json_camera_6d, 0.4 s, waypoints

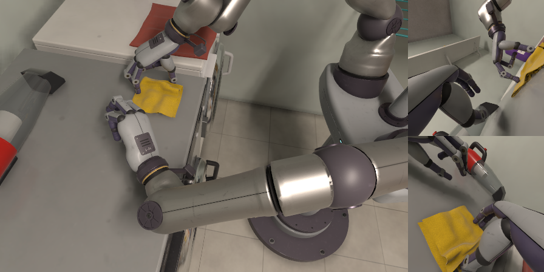R -138 -143 757, -10 57 82, -96 17 -23, 82, tips 16 0 138, 27 98 139, 6 99 138, -11 29 82. L -198 -35 624, -71 -25 66, 2 93 38, 40, tips 17 -23 137, 25 -80 138, 5 -80 138, -11 -31 88. Camera 574, 5 -56 -83
{"right": {"position": [-0.138, -0.143, 0.757], "rotation": [0.265, 0.808, -0.526, -0.959, 0.165, -0.230], "gripper": 0.082, "thumb": [0.016, 0.000, 0.138], "index": [0.027, 0.098, 0.139], "middle": [0.006, 0.099, 0.138], "ring": [-0.011, 0.029, 0.082]}, "left": {"position": [-0.198, -0.035, 0.624], "rotation": [0.703, -0.283, 0.653, 0.022, 0.926, 0.377], "gripper": 0.040, "thumb": [0.017, -0.023, 0.137], "index": [0.025, -0.080, 0.138], "middle": [0.005, -0.080, 0.138], "ring": [-0.011, -0.031, 0.088]}}

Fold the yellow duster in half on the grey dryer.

{"right": {"position": [-0.141, -0.144, 0.754], "rotation": [0.265, 0.809, -0.525, -0.958, 0.159, -0.238], "gripper": 0.081, "thumb": [0.017, 0.002, 0.138], "index": [0.027, 0.099, 0.138], "middle": [0.005, 0.101, 0.138], "ring": [-0.011, 0.029, 0.077]}, "left": {"position": [-0.195, -0.035, 0.625], "rotation": [0.713, -0.272, 0.646, 0.013, 0.927, 0.376], "gripper": 0.041, "thumb": [0.017, -0.022, 0.136], "index": [0.025, -0.080, 0.138], "middle": [0.005, -0.080, 0.137], "ring": [-0.011, -0.031, 0.088]}}
